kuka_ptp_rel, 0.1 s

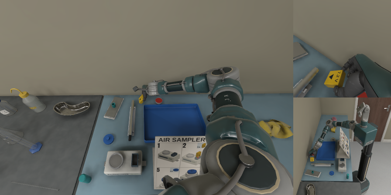R joints 69 59 -104 86 32 -36 94, 606 -325 886, 12 17 -98, 91 -42 3, 27, tips 15 17 124, 14 75 125, 7 44 71, -10 40 63, -21 40 57. Torso joints 817. Base. Camera 120 -47 1534, 55 -35 -76, -53 -85 0

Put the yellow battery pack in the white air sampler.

PTP_REL {A1 -2.36, A2 0.74, A3 2.26, A4 0.19, A5 -2.72, A6 1.30, A7 4.58}
GRIP(12.1)
